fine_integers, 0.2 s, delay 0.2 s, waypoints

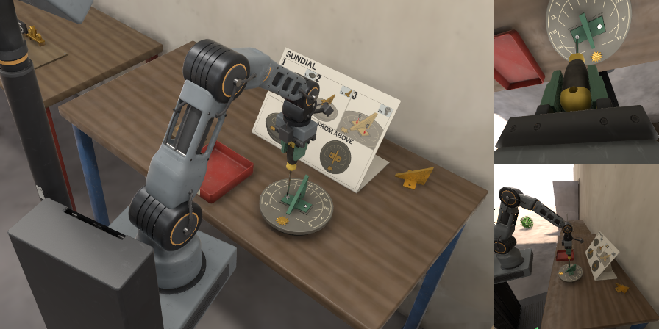R 485 -103 1063, 0 0 -100, -30 -95 0, 31. Base. Camera -531 -476 1982, 66 33 -67, 47 -88 3
48493,-10259,106349,31045,-4750,19,3141,0,0,0

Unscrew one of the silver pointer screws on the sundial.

48378,-10446,106343,25232,-18692,-2,67,-21,0,-4
